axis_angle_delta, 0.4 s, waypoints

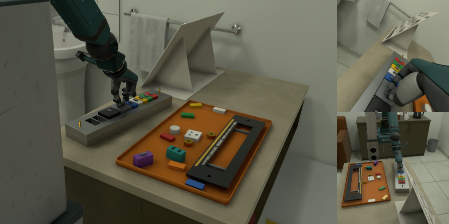R 90 -583 63, 14 -2 -99, -18 -98 0, 0, tips 16 38 122, 17 54 123, 7 44 70. Base. Camera -446 174 475, 40 -81 -43, -88 -47 6

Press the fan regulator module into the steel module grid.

position: 0.0 0.1 -0.7; rotation: 0.93 0.37 -0.04 0.1; thumb: -0.1 -0.3 0.1; index: -0.1 0.2 0.1; middle: 0.0 0.0 -0.5
base: 0.0 0.0 0.0
